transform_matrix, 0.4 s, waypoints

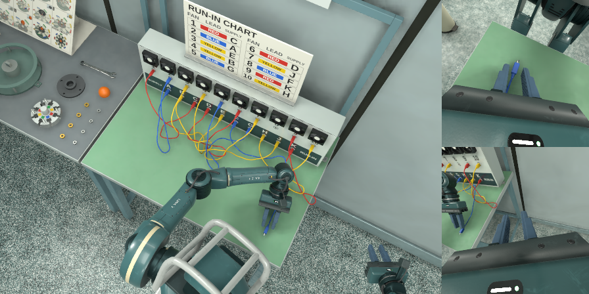R 419 -407 210, 75 39 -53, 46 -89 0, 24. L 386 -71 32, -69 -15 -71, -21 98 0, 26. Base. Camera -105 -54 1593, 40 16 -90, 46 -89 4
right matrix: 0.473 0.457 0.754 0.419 0.238 -0.890 0.390 -0.407 0.848 -0.005 -0.530 0.210; gripper: 0.024
left matrix: -0.690 -0.213 -0.691 0.386 -0.151 0.977 -0.151 -0.071 0.708 0.000 -0.707 0.032; gripper: 0.026
base: 0.000 0.000 0.000

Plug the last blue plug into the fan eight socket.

right matrix: 0.473 0.456 0.754 0.419 0.238 -0.890 0.389 -0.407 0.848 -0.005 -0.530 0.210
left matrix: -0.690 -0.215 -0.692 0.375 -0.151 0.977 -0.153 -0.074 0.708 -0.001 -0.706 0.015; gripper: 0.000
